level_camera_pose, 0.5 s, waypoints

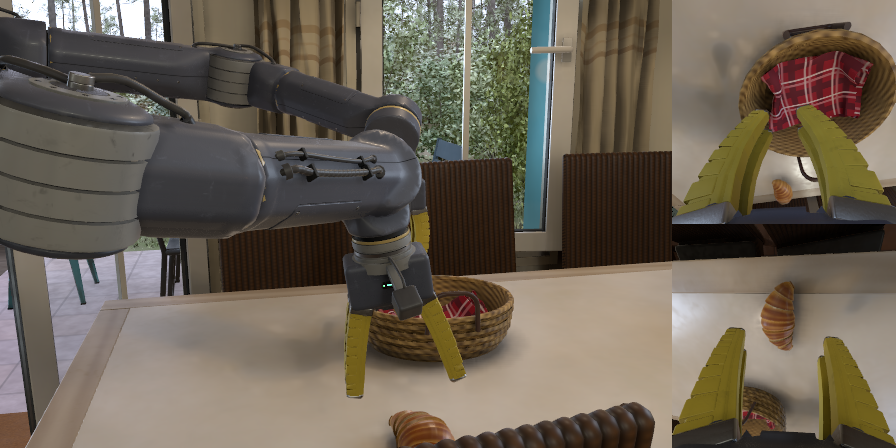R 71 346 703, 15 99 5, -99 15 -3, 91. L 98 327 1077, 3 100 1, 99 -4 10, 34. Camera 1225, 0 22 97, 100 2 0
R518587426515599505401515497091 L525582519503600501599496510034

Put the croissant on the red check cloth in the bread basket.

R522597426520598504402520495091 L509572531502600501599498511041
